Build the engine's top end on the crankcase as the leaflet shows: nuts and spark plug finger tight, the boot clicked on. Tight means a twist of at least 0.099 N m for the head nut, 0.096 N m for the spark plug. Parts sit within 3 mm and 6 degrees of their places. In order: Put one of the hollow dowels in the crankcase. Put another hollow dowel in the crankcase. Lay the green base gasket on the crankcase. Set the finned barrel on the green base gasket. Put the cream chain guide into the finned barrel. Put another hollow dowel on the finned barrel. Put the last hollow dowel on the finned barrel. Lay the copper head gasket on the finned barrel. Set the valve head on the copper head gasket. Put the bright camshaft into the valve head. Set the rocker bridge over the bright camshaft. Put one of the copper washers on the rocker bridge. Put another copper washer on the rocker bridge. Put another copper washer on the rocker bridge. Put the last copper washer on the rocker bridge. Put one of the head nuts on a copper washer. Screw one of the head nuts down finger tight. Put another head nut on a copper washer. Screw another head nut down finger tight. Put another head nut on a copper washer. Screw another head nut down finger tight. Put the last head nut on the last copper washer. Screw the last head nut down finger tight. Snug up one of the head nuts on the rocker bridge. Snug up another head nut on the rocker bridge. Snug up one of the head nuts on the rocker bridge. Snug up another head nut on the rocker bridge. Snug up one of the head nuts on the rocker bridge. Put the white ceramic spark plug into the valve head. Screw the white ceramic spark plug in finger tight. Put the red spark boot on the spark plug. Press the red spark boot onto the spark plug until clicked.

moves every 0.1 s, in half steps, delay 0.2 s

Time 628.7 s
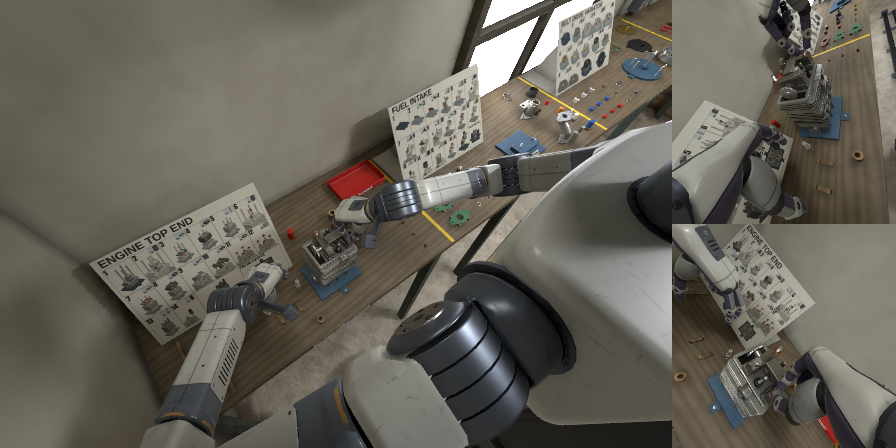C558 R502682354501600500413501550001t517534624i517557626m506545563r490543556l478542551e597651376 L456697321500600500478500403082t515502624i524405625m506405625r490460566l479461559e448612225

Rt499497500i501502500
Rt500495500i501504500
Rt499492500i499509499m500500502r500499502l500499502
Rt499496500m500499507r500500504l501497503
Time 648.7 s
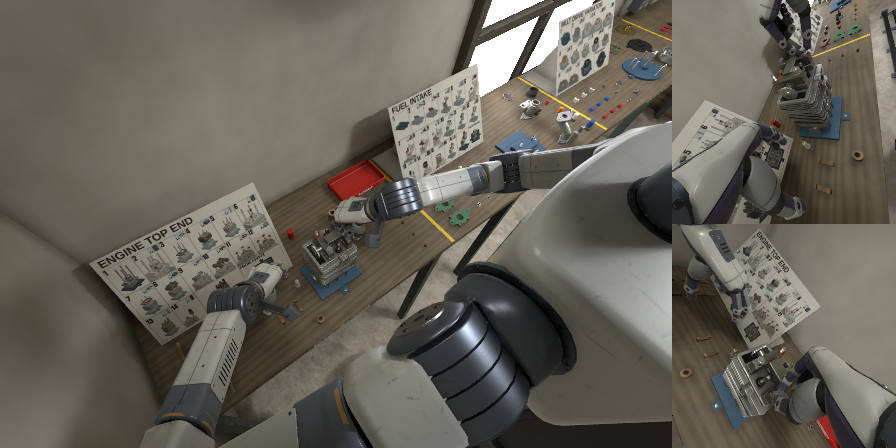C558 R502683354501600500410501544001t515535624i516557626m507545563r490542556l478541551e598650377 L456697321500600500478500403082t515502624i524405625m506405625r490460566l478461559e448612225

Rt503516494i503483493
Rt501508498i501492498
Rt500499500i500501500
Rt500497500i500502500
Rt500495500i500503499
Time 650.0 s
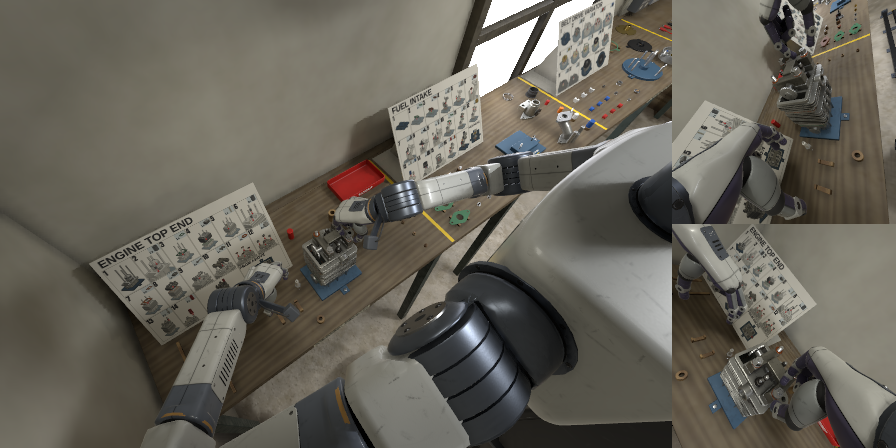C558 R502682354501600501412500548013t515527624i515567625m506543571r491540564l478540557e598651376 L456697321499600500478500403082t515502624i524405625m506405625r490460566l478461559e448612225

R501500501497398500500m500500501
R501498501497390500500r500500501
R499498501497390500500
R497496503497392500500
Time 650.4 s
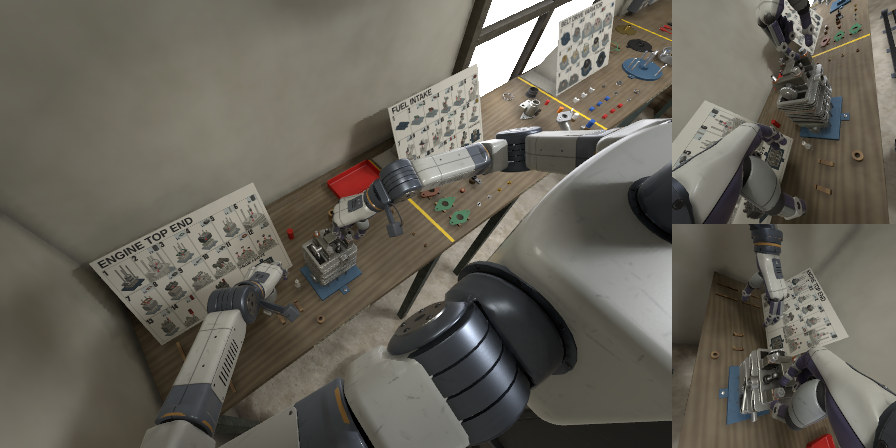C558 R502683353502600501400502491013t515527624i515566625m506543574r490540566l478539559e601642387 L456697321499600500478500403082t515502624i524405625m506405625r490460566l478461559e448612225

R497498503496394501500
R497496500496392501500
R499498499496388501500
R497496500497388500500
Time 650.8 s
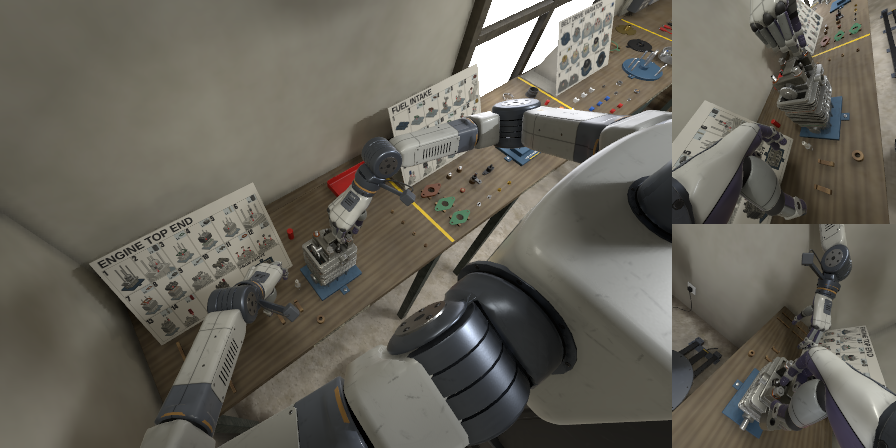C558 R502683354502600501430502429013t515527624i515566625m506543574r490540566l478539559e595629395 L456697321499600500478500403082t515502624i524405625m506405625r490460566l478461559e448612225

R497498500497388500500
R497498497499388499500
R500500497499388499500
R500500497500390497500
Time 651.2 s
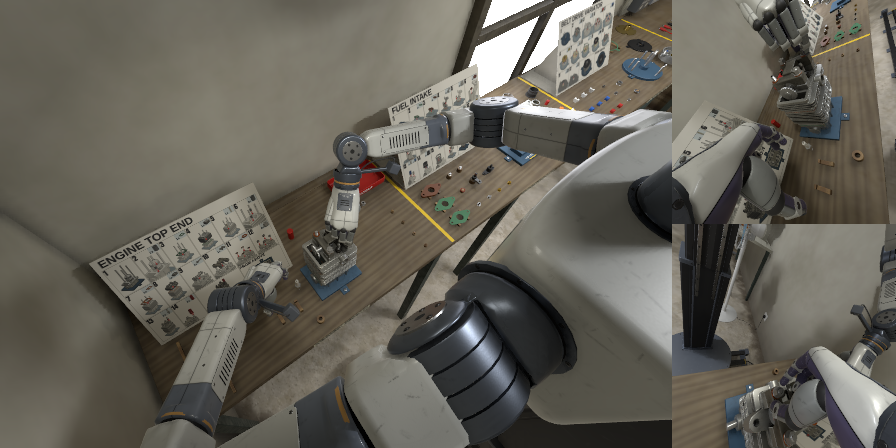C558 R502682354501600501486501401013t515527624i515566625m506543574r490540566l478539559e580626392 L456697321499600500478500403082t515502624i524405625m506405625r490460566l478461559e448612225

R500500500500388497500
R500500500501390499500
R501500501500400500500e435468455
R501502501501420499500e451474466
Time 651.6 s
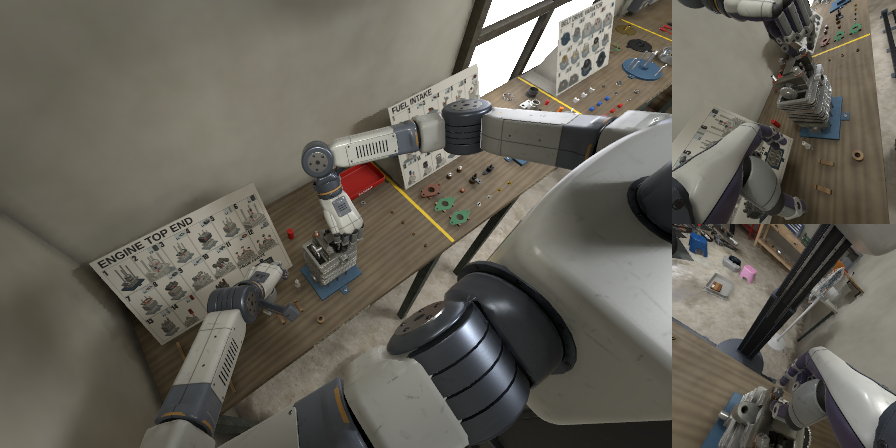C558 R502682354501600500563499422013t515527624i515566625m506543574r490540566l478539559e562621383 L456697321499600500478500403082t515502624i524405625m506405625r490460566l478461559e448612225

R500502503501446499500
R500502500501474499500
hold
hold
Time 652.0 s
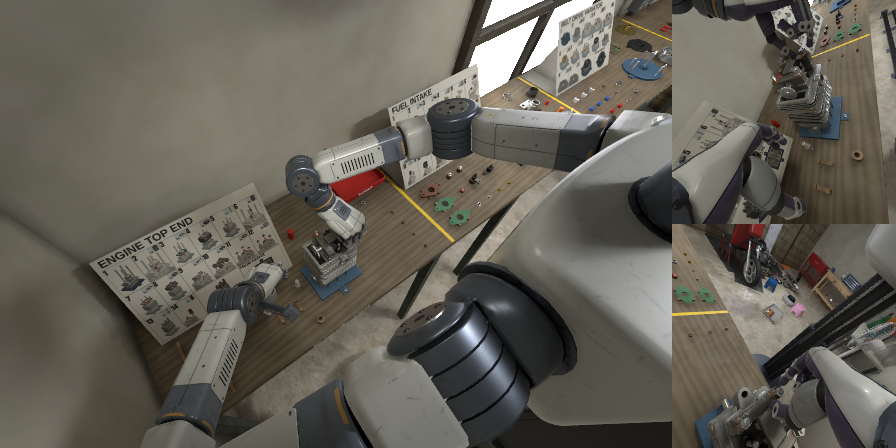C558 R502682354501600500591499458013t516527624i515566625m507543574r490540566l478539559e553616376 L456697321500600500478500403082t515502624i524405625m506405625r490460566l478461559e448612225

Rt500504500i500495500
hold
R500502500i500495500
Rt499504500i500495500
Ri500495500
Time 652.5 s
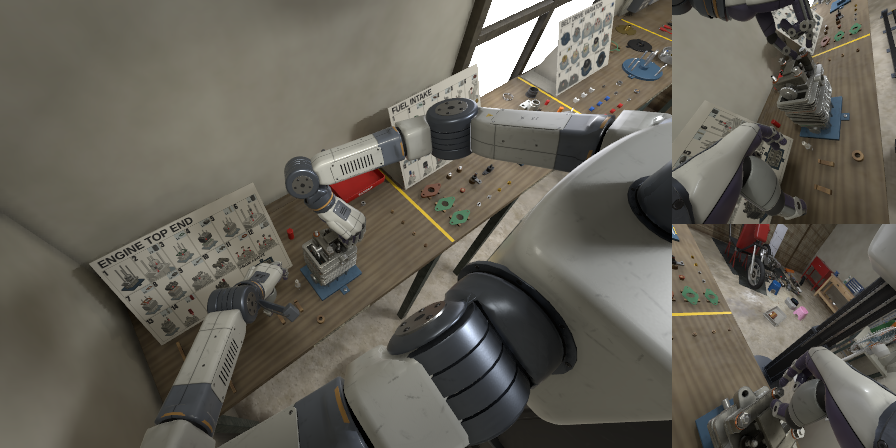C558 R502682354501600500592499461009t516529624i516563626m507543574r490540566l478539559e552616376 L456697321500600500478500403082t515502624i524405625m506405625r490460566l478461559e448612225

Rt500503500i501494500
Rt500504500i500497500
Rt500504500i500499499
R499500501500502500500t500499500i500496499
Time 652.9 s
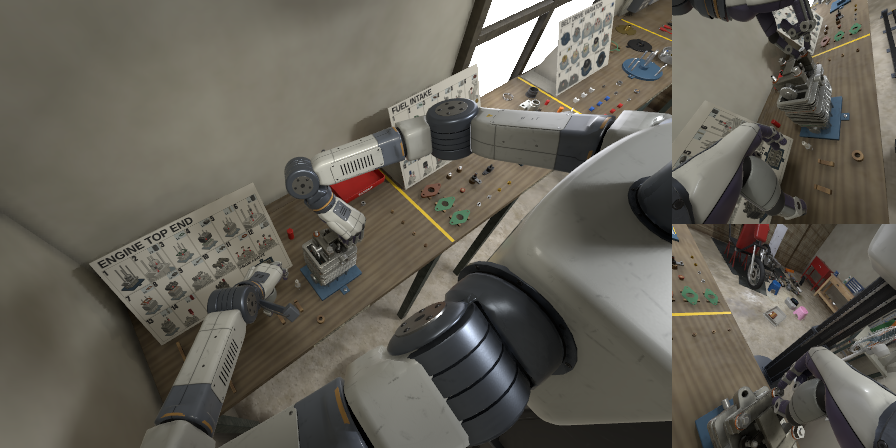C558 R502683354501600500592499461003t515533624i516559626m506544574r490540566l478539559e552616376 L456697321500600500478500403082t515502624i524405625m506405625r490460566l478461559e448612225

R499500501500520500500t501505498i502489497m500500499r500500499
R499500501500542500500t501512496i503483494m500500497r500500497l501500497
R499502501500572500500t502516494i504479492
R499502501501594501500t502515495m500500497r500500497e557524542
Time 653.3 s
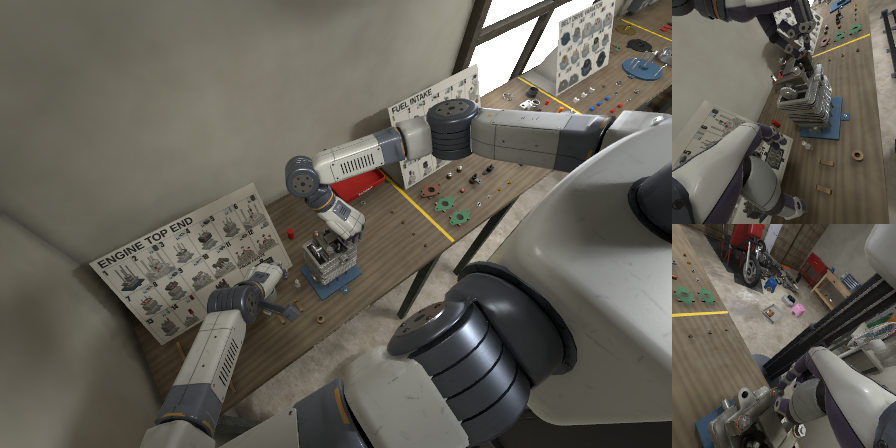C558 R502683354501600500589499454001t515535624i516558626m506544574r490540566l478539559e553616376 L456697321500600500478500403082t515502624i524405625m506405625r490460566l478461559e448612225

R499500501501608501500m500500497r500500497l501500497e575526553
R500500503501612501500t504515495m500500497e589528556
R501500501500612500500t506515495m500500497r500500497e596532552
R501500501500610500500m500500497r500500497l500500498e602530546
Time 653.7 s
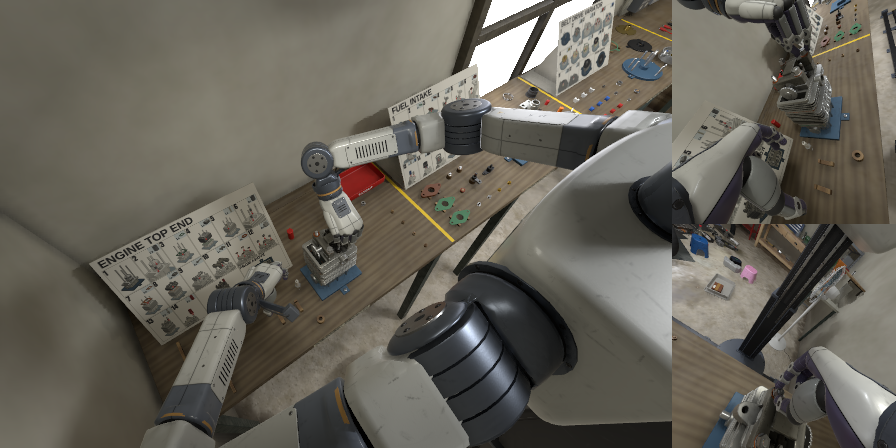C558 R502683353501600501547500412000t513536623i520556626m506544569r491540562l479539555e562621383 L456697321500600500478500403082t515502624i524405625m506405625r490460566l478461559e448612225

R501502501501612501500e604528539
R501502501501612501500t508516495m500500497r499501497l500501498e603522532
R501500501501612501500
R501502501500612503500
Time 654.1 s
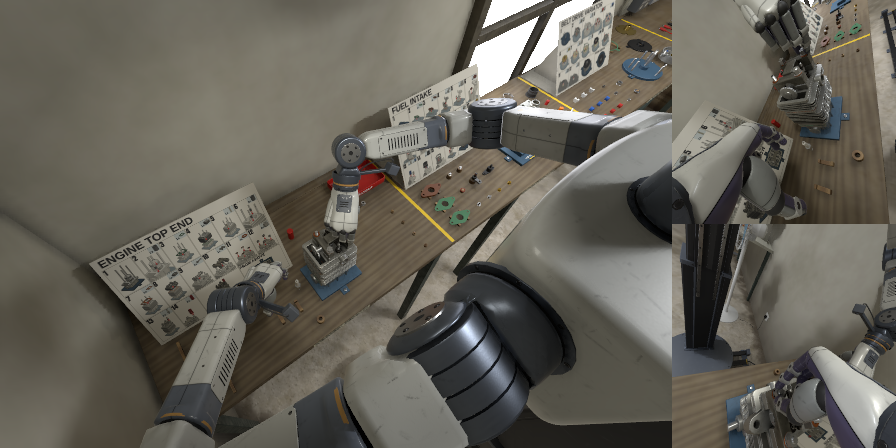C558 R502683354502600501477502403000t512535624i520556626m506544566r491540559l479539553e580626391 L456697321500600500478500403082t515502624i524405625m506405625r490460566l478461559e448612225

R501500499500610503500t508516494m500501498r500501499l500501499e576540496
R501500499500608503500e563556479
R503500497501608501500e546566461
R503500497501610501500t508516494r500502499l500501500e525568451
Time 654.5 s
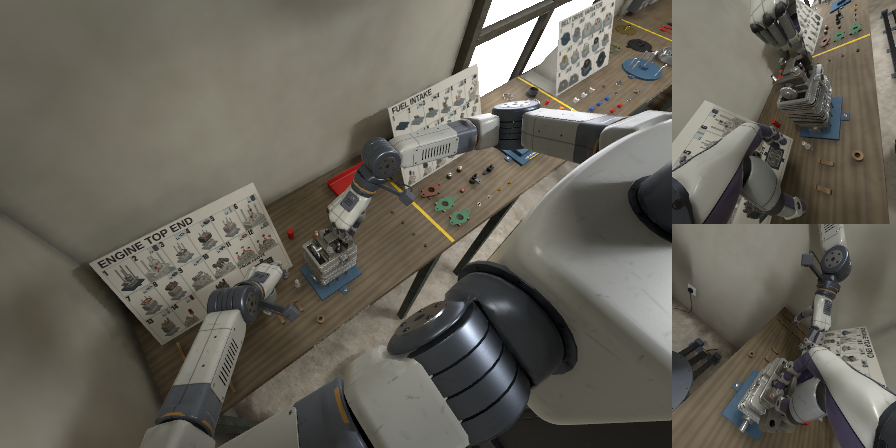C558 R502683354502600501424502435000t514535624i520556626m506544564r490541557l479540552e595630394 L456697321500600500478500403082t515502624i524405625m506405625r490460566l478461559e448612225

R503500497501612501500
R503502497501610501500
R503500497503594500500t508516494
R503500497503574500500
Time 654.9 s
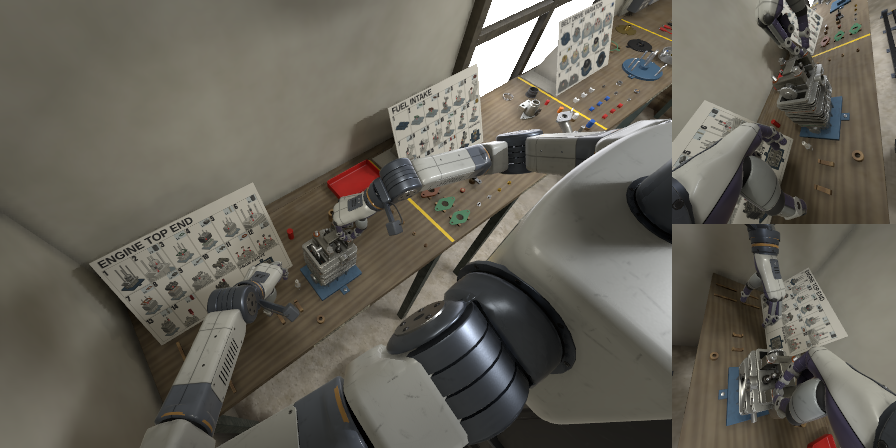C558 R502683354501600500400501500000t515535624i520556626m506545563r490543556l478542551e602643386 L456697321500600500478500403082t515502624i524405625m506405625r490460566l478461559e448612225

R500500497501542499500
R502500496500518500500
R502500496500504500500
hold
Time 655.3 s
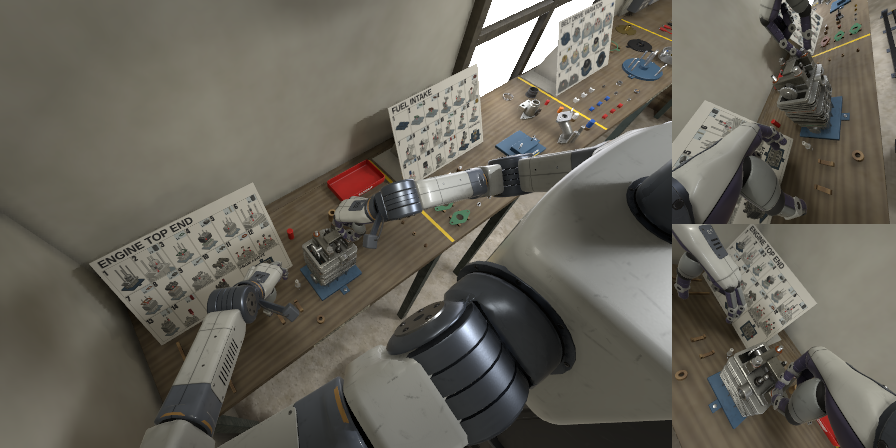C558 R502683354501600500412501548001t517535624i520556626m506545563r490543556l478542551e598652376 L456697321500600500478500403082t515502624i524405625m506405625r490460566l478461559e448612225

hold
Rt503509497i499488495
Rt500501500i500499500
Rt500498500i501502500
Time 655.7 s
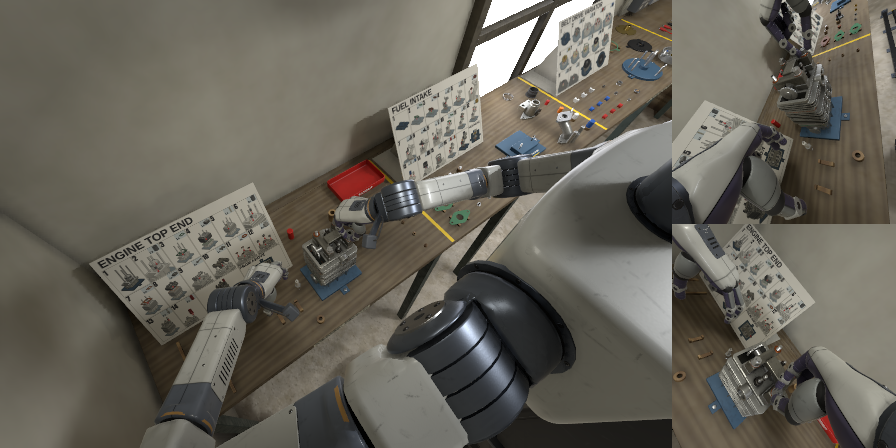C558 R502683354501600500413501550001t518535624i520556626m506545563r490543556l478542551e598652375 L456697321500600500478500403082t515502624i524405625m506405625r490460566l478461559e448612225

Rt500496500i501504500
Rt500492500i500509499m500499502r500499502l500499501
Rt499494500i497509499m500499506r500497503l501498503
Rt498497500i497506499m500498507r500498506l501498506
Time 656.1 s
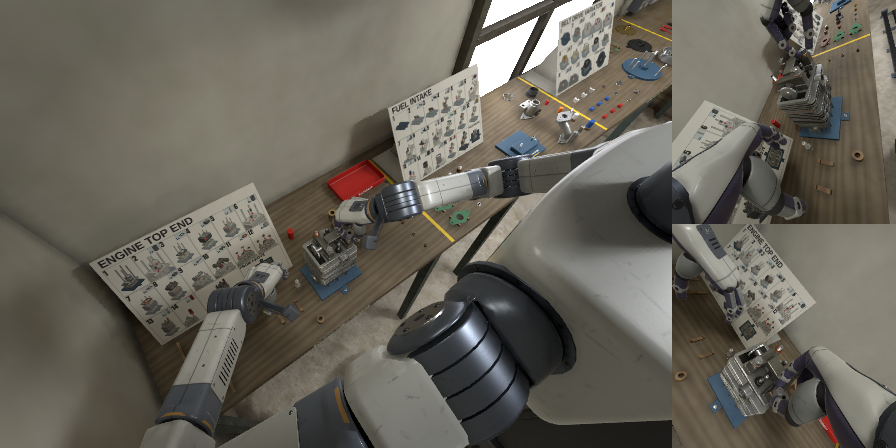C558 R502683354501600500413501550006t518531624i520561626m506545563r490543556l478542551e598652375 L456697321500600500478500403082t515502624i524405625m506405625r490460566l478461559e448612225

Ri497502500m500499507r500499505l501499505
R499500501500492500500m500500505r500500506l500499505
R499500501500472500500i498500500m500501504
R499500501500446500500
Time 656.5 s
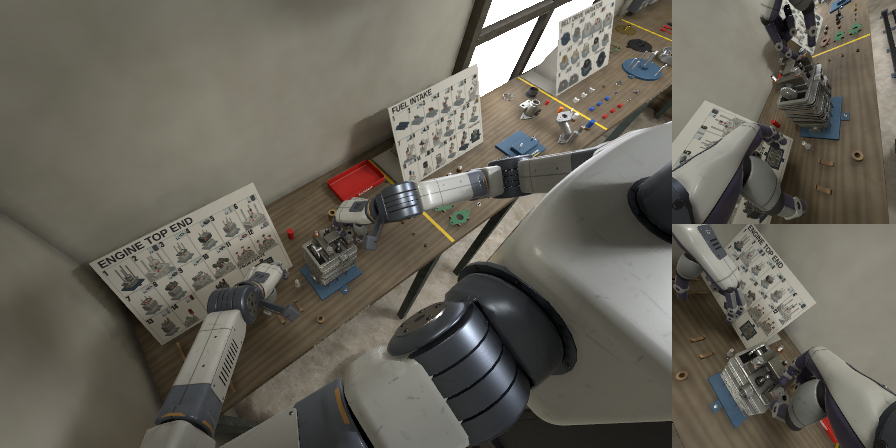C558 R502683354501600500413501549013t516527624i517566625m506542571r490540562l479539557e598652375 L456697321500600500478500403082t515502624i524405625m506405625r490460566l478461559e448612225

R500502503499418499500l501500501e523446564
R500502503499400499500
R500500503497392500500
R500498500496390501500
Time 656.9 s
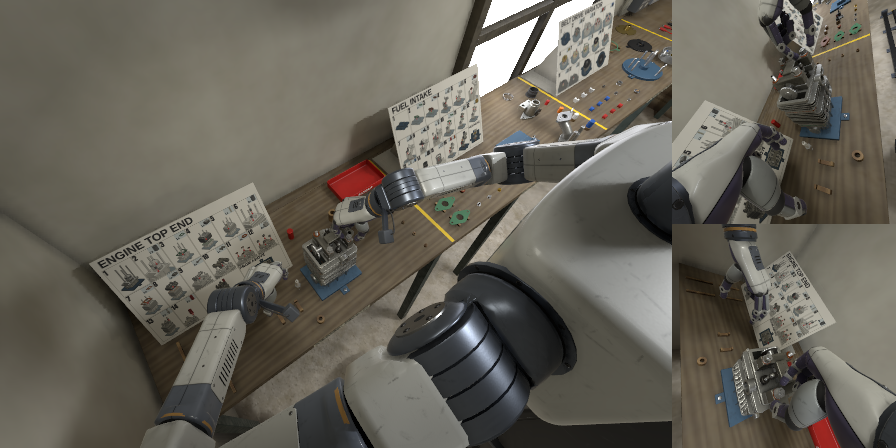C558 R502683353502600501402501520013t516527624i516566625m507543574r490540565l478539559e601647382 L456697321500600500478500403082t515502624i524405625m506405625r490460566l478461559e448612225

R500496500496390501500
R499498501497390500500
R497498500497390500500e436468506
R499498499497388500500
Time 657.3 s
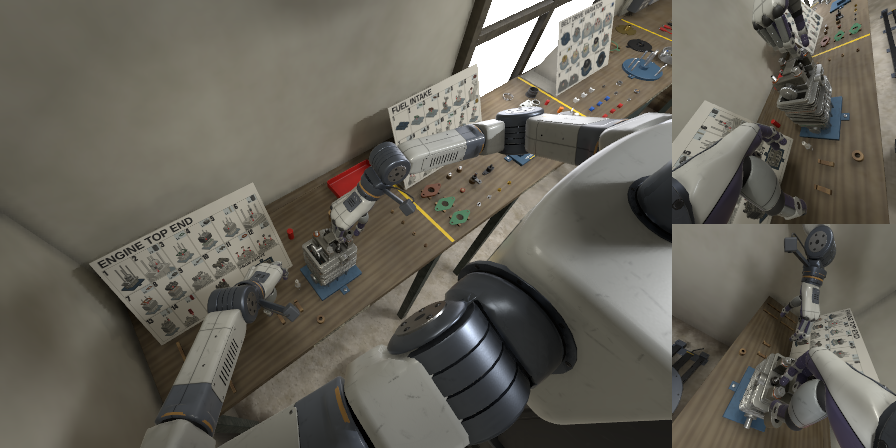C558 R502683354502600501417502444013t516527624i515566625m506544574r490540566l479539560e599633393 L456697321499600500478500403082t515502624i524405625m506405625r490460566l478461559e448612225

R499498499496388498500
R499498501497388500500
R499500499499390499500
R499500499499388499500
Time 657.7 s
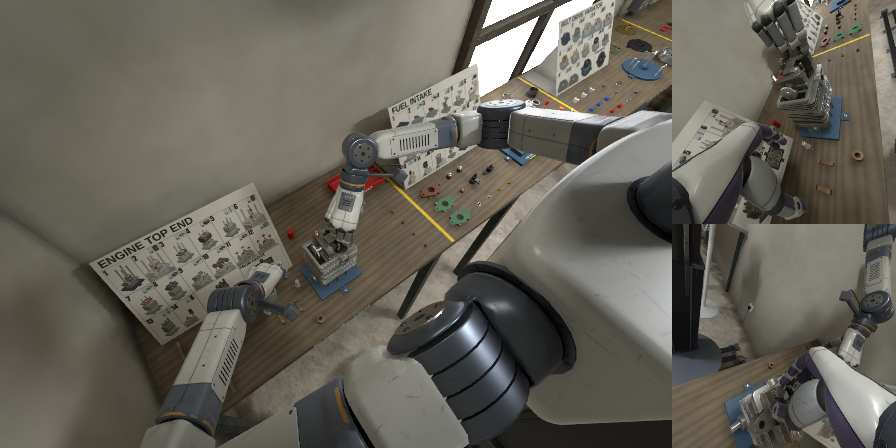C558 R502683354501600501475501403013t516527624i515566625m506544574r490540566l479539560e586628393 L456697321499600500478500403082t515502624i524405625m506405625r490460566l478461559e448612225

R499500499499390499500
R499498501499388499500e405462450
R500500500500390497500e415462449
R500500500501398499500e430466453
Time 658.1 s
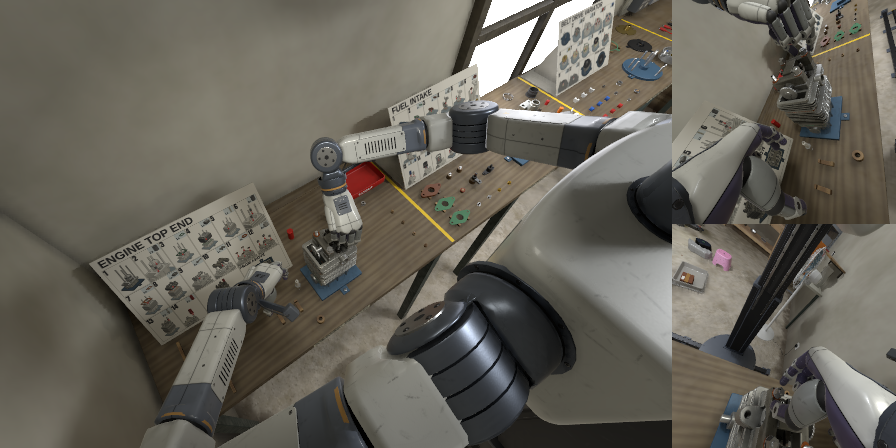C558 R502683354500600500546500411013t516527624i515566625m506544574r490540566l479539560e567623385 L456697321499600500478500403082t515502624i524405625m506405625r490460566l478461559e448612225

R500502500501418499500e450478462
R500502500501442499500t497500500
R500504500501470499500
hold
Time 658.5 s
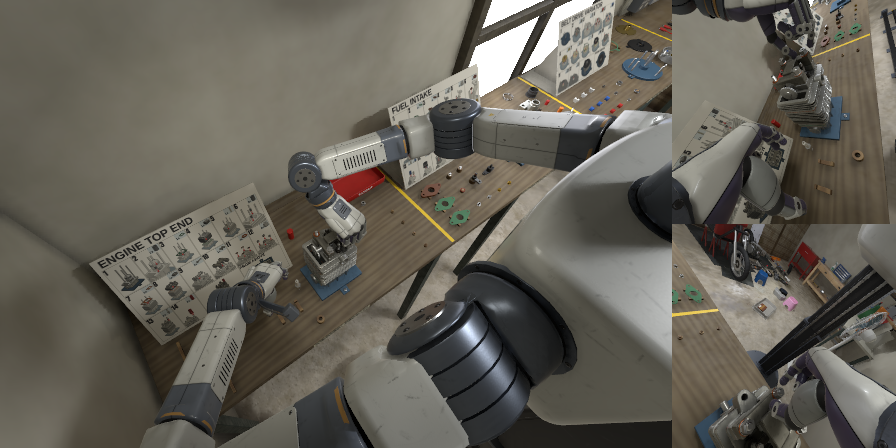C558 R502682354500600499586499449013t517528624i516567625m507544574r491540566l479539560e554617377 L456697321499600500478500403082t515502624i524405625m506405625r490460566l478461559e448612225

hold
hold
hold
hold
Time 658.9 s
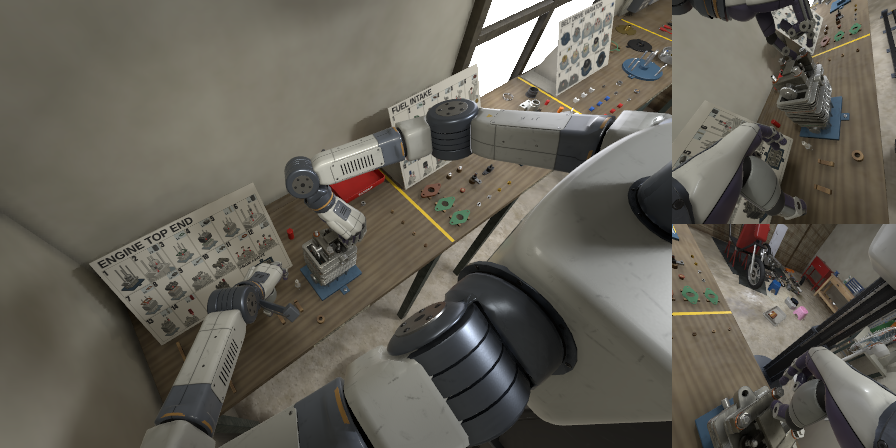C558 R502683354501600500592499461013t515527624i516567625m507544574r491540566l479539560e552616376 L456697321500600500478500403082t515502624i524405625m506405625r490460566l478461559e448612225

Rt500503500i499496500
hold
Rt501503500i500496500
Rt500503500i500495500
hold
Rt500503500i500495500
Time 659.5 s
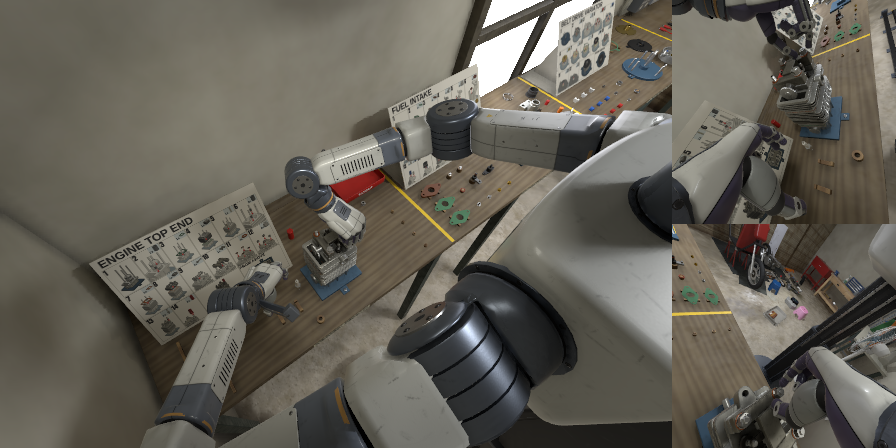C558 R502683354501600500592499461009t515530624i515563625m507544574r491540566l479539560e552616376 L456697321500600500478500403082t515502624i524405625m506405625r490460566l478461559e448612225

Ri501495500
Rt500503501i501494500
Rt500503501i500499500
Rt501504499i501494498l500500499
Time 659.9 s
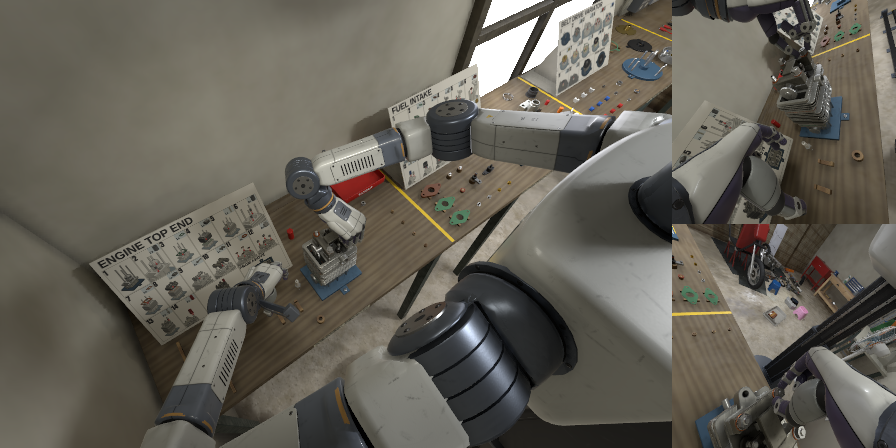C558 R502683354501600500592499461003t515533624i516558626m506544574r490540566l479539560e552617376 L456697321500600500478500403082t515502624i524405625m506405625r490460566l478461559e448612225

Rt501510496i502488495m500500497r500500497l500500498
Rt501515494i503482493l500500497
R500498500500508500500m500500497r500500497l501500497
R500498500500528500500m500500497r500500497
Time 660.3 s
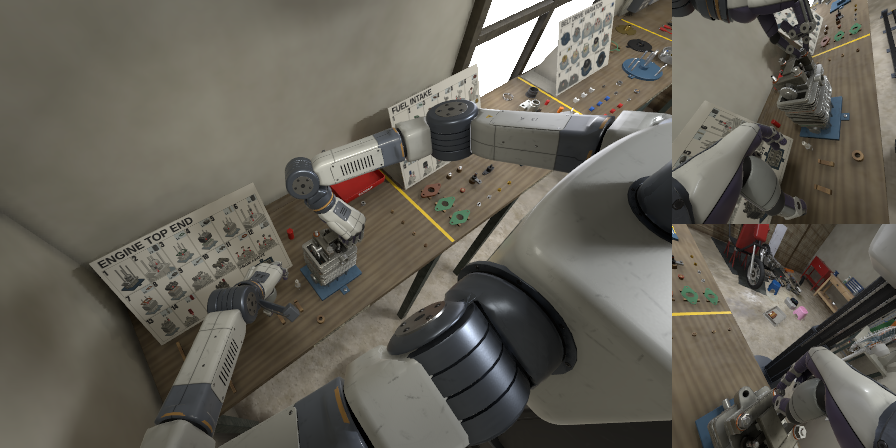C558 R502683354501600500592499461000t515535624i516555625m506544572r490540564l479539558e552617376 L456697321500600500478500403082t515502624i524405625m506405625r490460566l479461559e448612225

R500498500500554500500m500500497l501501497
R500498500501582501500t502515495m500500497r500500497
R499498499501600501500m500500497l500500498e563524545
R499498499501608501500t503515495m500500497r499501497l500500498e578526553
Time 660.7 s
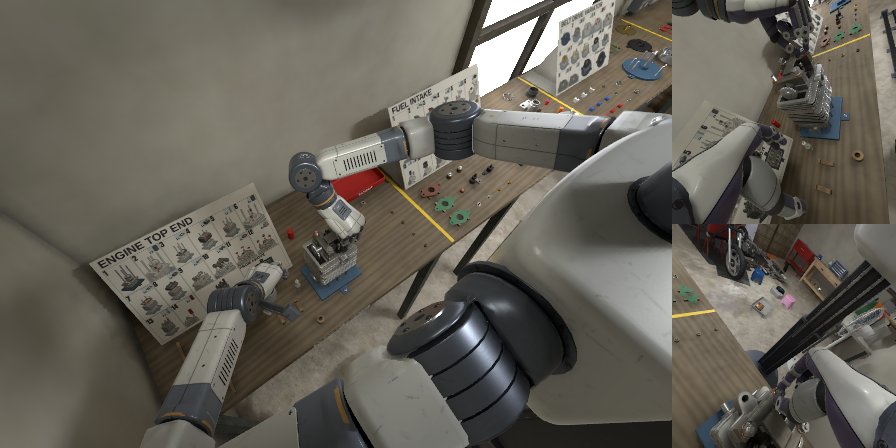C558 R502683354501600500581499441000t514536624i516554625m506544569r491540561l480539555e555618377 L456697321500600500478500403082t515502624i524405625m506405625r490460566l479461559e448612225

R499498501500610500500e587528550
R499498501500612500500m500500497e597530549
R499498501501610501500r500501498l500501499
R499498501501610501500
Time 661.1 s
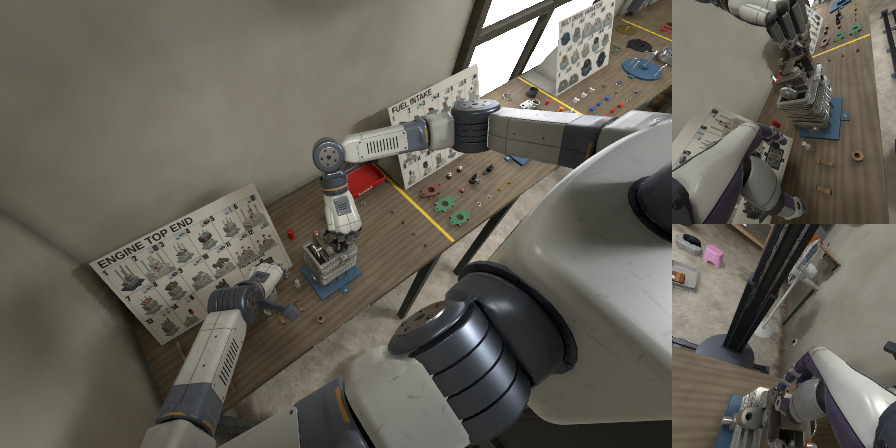C558 R502683354502600501523500403000t514536624i516555625m507544566r490541558l479540553e568623386 L456697321500600500478500403082t515502624i524405625m506405625r490460566l479461559e448612225

R499498501501610501500m500501498r500501499l500501499
R499500501501610501500
R499500501503608503500
R499500501501608501500
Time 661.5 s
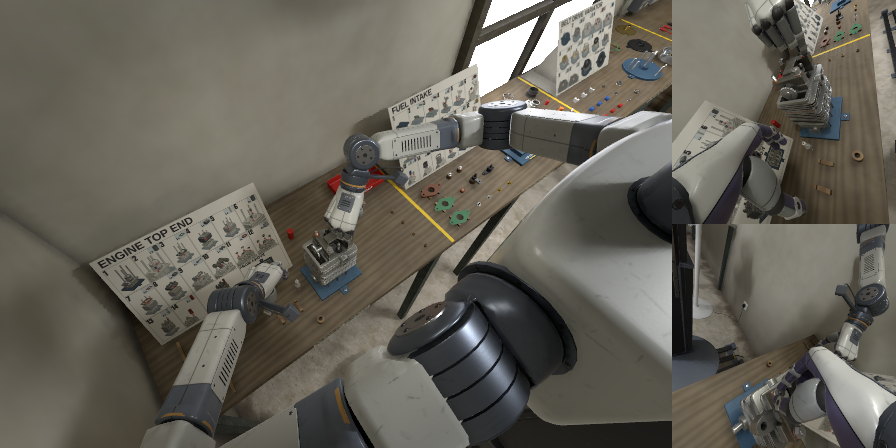C558 R502683354502600501453502412000t515536624i516555625m507545563r490542556l479541551e586628393 L456697321500600500478500403082t515502624i524405625m506405625r490460566l479461559e448612225

R499500501501606501500
R499500501501608501500
R499498501501610501500
R499498501501612501500
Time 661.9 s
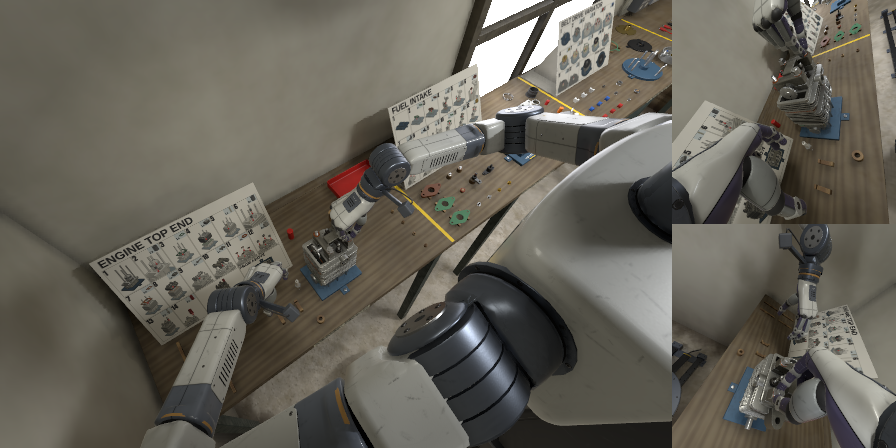C558 R502683354502600500411502455000t515535624i516554625m507545562r490542556l479541551e598633394 L456697321500600500478500403082t515502624i524405625m506405625r490460566l479461559e448612225

R499498501503604500500
R500500500503586500500
R501500501503562500500
R501500501503532500500
